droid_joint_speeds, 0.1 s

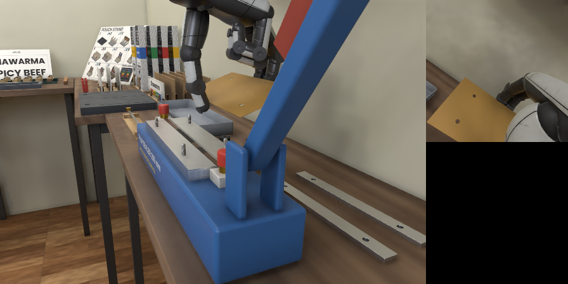R joints 9 -6 102 -2 45 -26, 642 -46 122, 15 0 -99, 99 0 15, 82, tips 22 11 177, 34 117 178, 9 110 177, -14 61 80, -31 60 72. Torso joints 203. Base. Camera 411 -507 205, 37 88 -31, 92 -39 0

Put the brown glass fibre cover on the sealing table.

[-0.15, 0.20, -0.17, -0.15, -0.05, 0.25, 0.51, 0.000, 0.000, 0.000, 0.000, 0.000, 0.000, 0.000, 0.000, 0.000, 0.000, 0.000, 0.000, 0.000, 0.000, 0.000, 0.000, 0.000, 0.000, 0.00]
